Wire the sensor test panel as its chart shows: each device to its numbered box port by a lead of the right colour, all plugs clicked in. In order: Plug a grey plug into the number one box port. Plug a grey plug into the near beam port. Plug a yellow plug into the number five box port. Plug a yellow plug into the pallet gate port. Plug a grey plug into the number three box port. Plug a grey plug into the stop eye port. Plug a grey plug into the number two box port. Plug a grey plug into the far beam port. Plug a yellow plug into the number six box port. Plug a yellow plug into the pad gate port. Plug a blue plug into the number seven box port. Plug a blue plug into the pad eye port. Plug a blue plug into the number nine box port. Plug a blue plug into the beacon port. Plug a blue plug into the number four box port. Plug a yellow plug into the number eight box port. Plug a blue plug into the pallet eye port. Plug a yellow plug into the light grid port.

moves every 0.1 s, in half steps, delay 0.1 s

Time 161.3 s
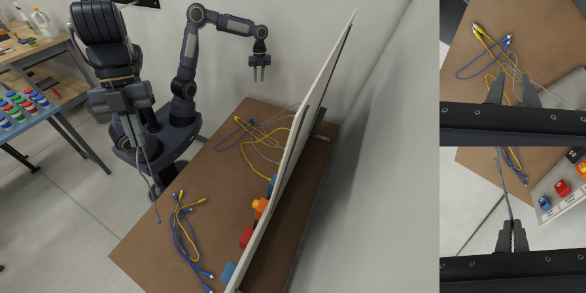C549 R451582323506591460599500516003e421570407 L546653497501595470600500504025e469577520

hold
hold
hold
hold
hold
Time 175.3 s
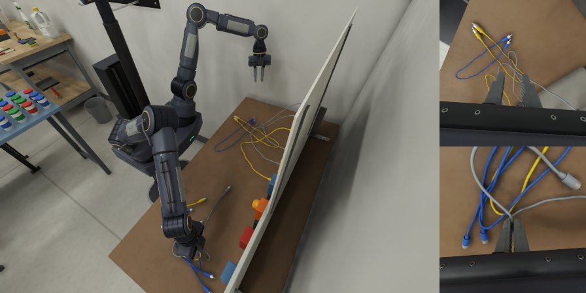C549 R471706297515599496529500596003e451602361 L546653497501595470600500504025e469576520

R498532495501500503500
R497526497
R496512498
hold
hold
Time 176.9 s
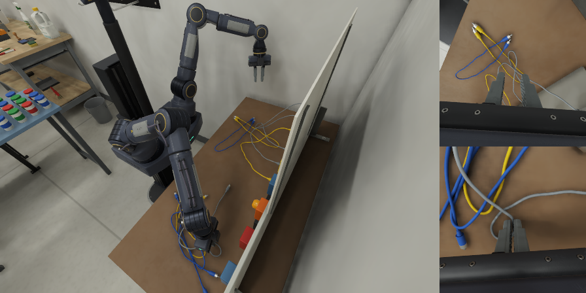C549 R486710307513599496529500596003e458606370 L546653497501595470600500504025e469576520

R519520517
R514518512
R508510508
hold
R499504502500500500500
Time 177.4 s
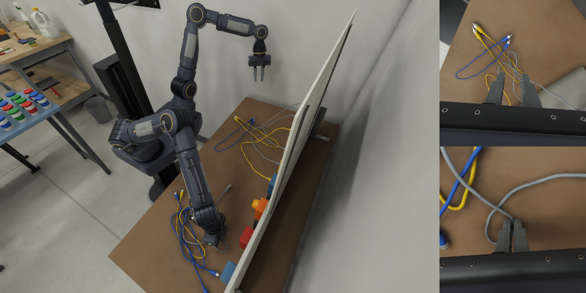C549 R490714310513599496529500596003e460608371 L545653497501595470600500504025e469576520

hold
hold
hold
hold
hold
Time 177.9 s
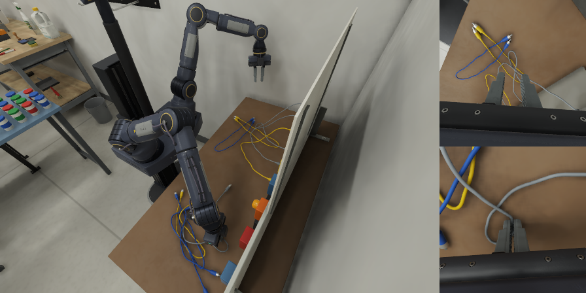C549 R490714310513599495529501596003e460608371 L545653497501595470600500504025e469576520

R499504502500500500521
hold
hold
hold
R498504504
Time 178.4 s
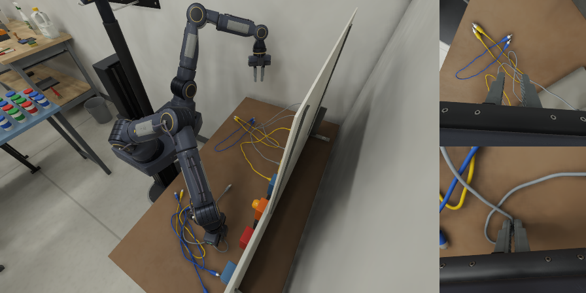C549 R490714310513599495529501596018e460609372 L545653497501595470600500504025e469576520

hold
R498498506
R498482504503500499500
R497460501
R497436503501498498500
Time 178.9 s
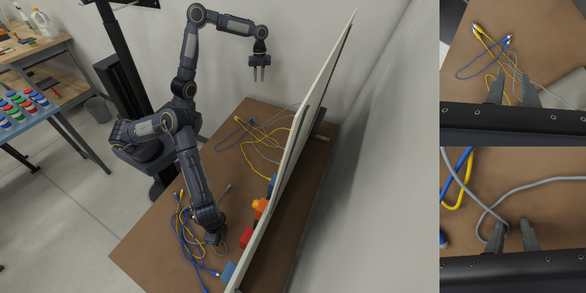C549 R490711311513599496529500596024e459606372 L546653497501595470600500504025e469576520

R499430513500492496500e480458522
R505452530498480490500e477458523
R507476546496470488500e473458517
R509492551497468486500e471462507
R508496553500468485500e470466499
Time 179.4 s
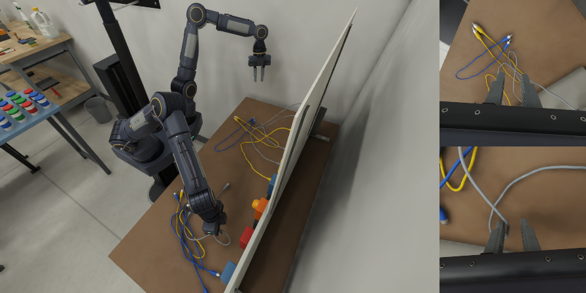C549 R492699318521598497512500599024e452594377 L545653497501595470600500504025e469576520

R508496553500468485500e468470493
R508496553502468486500e469474487
R507498555502466484500e468476483
R506496554502466484500
R506496554504468484500
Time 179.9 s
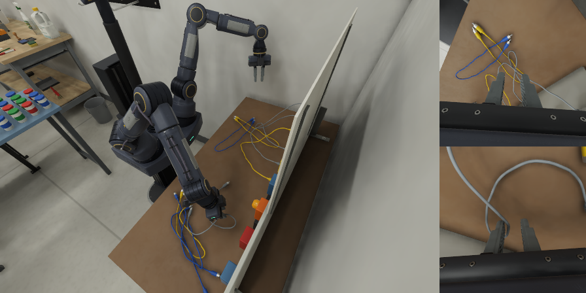C549 R494699333535593506481501598024e443586374 L546653497501595470600500504025e469576520

R507496555506468485500
R507496555506468485500
R506496554507468488500
R505496556507468488500e492502484
R505496556508468486500e494504484
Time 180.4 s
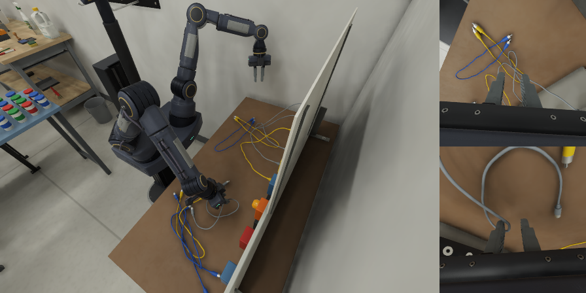C549 R497698350543587525449500586024e437584368 L545653497501595470600500504025e469576520

R505496556510468487500e497506481
R503498555512468488500e501508483
R502500553511470489500
R501504546508474490500
R500512530505482493500
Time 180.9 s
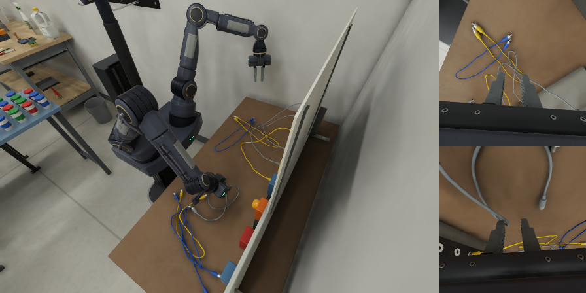C549 R499698364542580543428500570024e437587364 L546653497501595470600500504025e469576520

R500518515503490497500
R500512506
R497502501
hold
hold
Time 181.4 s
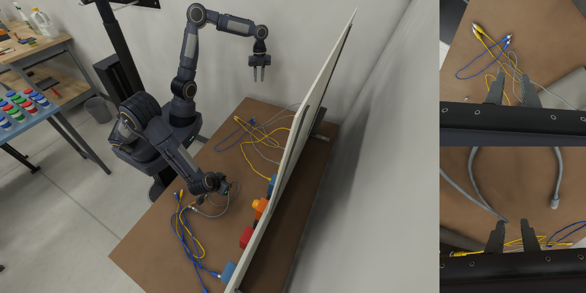C549 R499700367541578548424500565024e439589362 L546653497501595470600500504025e469576520

hold
R498496499
R498482499
R498464499
R495442502502500501500
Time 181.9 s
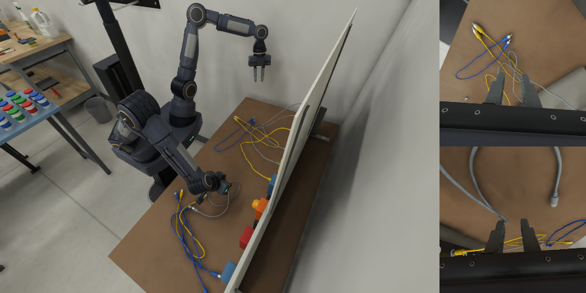C549 R499695367541578548424500565024e437587363 L546653497501595470600500504025e469576520

R489436511502496501500
R470470535501486498500e480478518
R451514560503478499500
R447538565503478499500
R454542554503480499500
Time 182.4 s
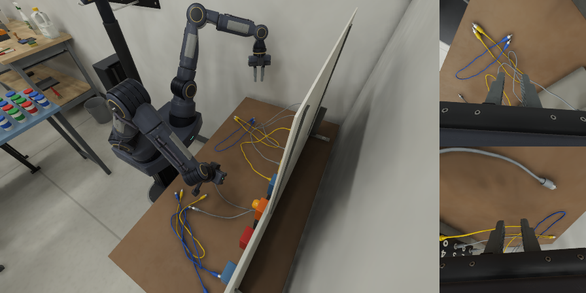C549 R489694379534577555415500553024e432582366 L546653497501595470600500504025e469576520

R468538536503486499500
R482530518
R491516505500498500500
hold
hold
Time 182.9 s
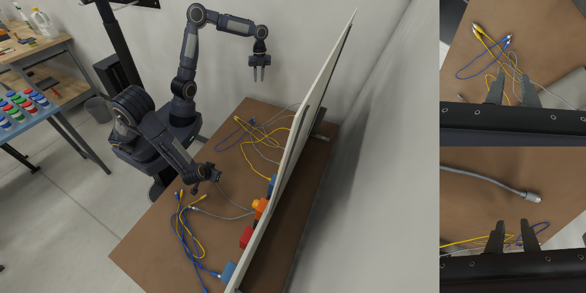C549 R486700383531576557413500549024e435585363 L546653497501595470600500504025e469576520

hold
hold
R500498500
hold
hold
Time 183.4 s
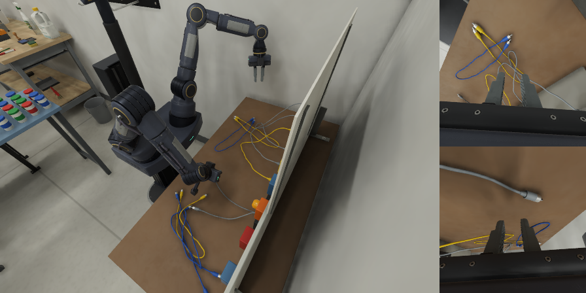C549 R486699383531576557413500549024e435585364 L546653497501595470600500504025e469576520

hold
hold
hold
hold
R497500501500492500500
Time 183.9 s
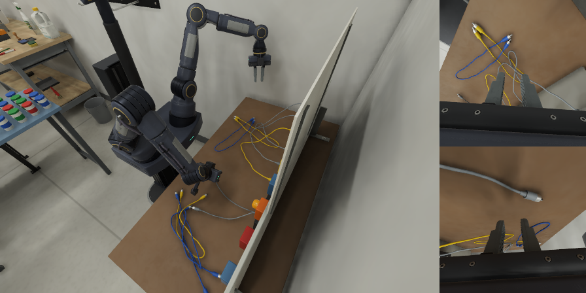C549 R486699383531576557413500549024e435585364 L546653497501595470600500504025e469576520

R494500504500484500500
R491502505498476499500
R489504506498468499500e523512507
R486504507500464500500e527516509
R486506507502462501500e526518506
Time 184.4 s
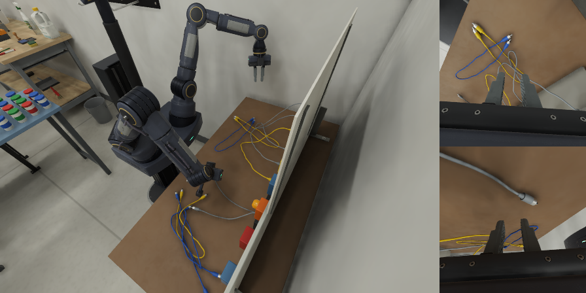C549 R484700385516577562403500526024e439588365 L546653497501595470600500504025e469576520

R486506507500462500500e524518505
R486504507500462500500e523516507
R487504505500462500500e523516507
R487504505500462500500e522518509
R487504505500462500500e522518509
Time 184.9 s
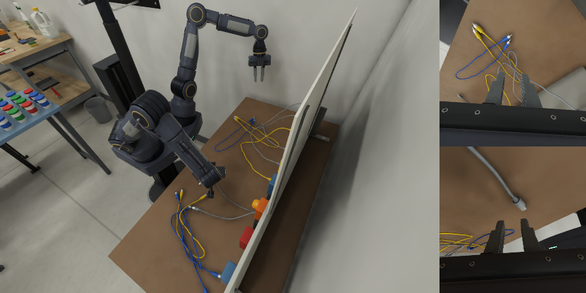C549 R481702386490576564401500485024e446592367 L546653497501595470600500504025e469576520

R487504505501464498500e521516511
R487506505500464500500
R488506504500464500500
R488514502500468500500
R491524501500476500500
